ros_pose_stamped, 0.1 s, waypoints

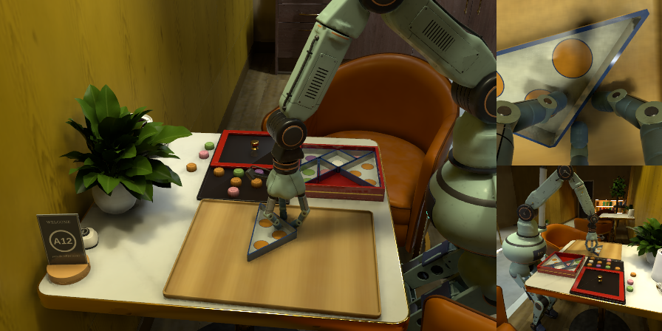R 384 207 776, 0 0 -100, -60 -80 0, 28, tips 0 -22 146, 19 11 146, -19 11 146. Base. Camera 153 1219 1538, 26 -82 -50, -96 -29 -2
pose: {position: {x: 0.3836, y: 0.2068, z: 0.7756}, orientation: {x: 0.949, y: -0.316, z: -0.001, w: 0.002}}
gripper: {position: 0.0278}
thumb: {thumb_x: 0.0000, thumb_y: -0.0220, thumb_z: 0.1465}
index: {index_x: 0.0192, index_y: 0.0111, index_z: 0.1463}
middle: {middle_x: -0.0187, middle_y: 0.0108, middle_z: 0.1463}
base: {forward: 0.0000, left: 0.0000, turn_left: 0.000}

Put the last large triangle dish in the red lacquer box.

pose: {position: {x: 0.3837, y: 0.2069, z: 0.7753}, orientation: {x: 0.951, y: -0.310, z: -0.001, w: 0.002}}
gripper: {position: 0.0192}
thumb: {thumb_x: 0.0000, thumb_y: -0.0170, thumb_z: 0.1465}
index: {index_x: 0.0152, index_y: 0.0091, index_z: 0.1463}
middle: {middle_x: -0.0147, middle_y: 0.0088, middle_z: 0.1463}
base: {forward: 0.0001, left: 0.0000, turn_left: 0.000}
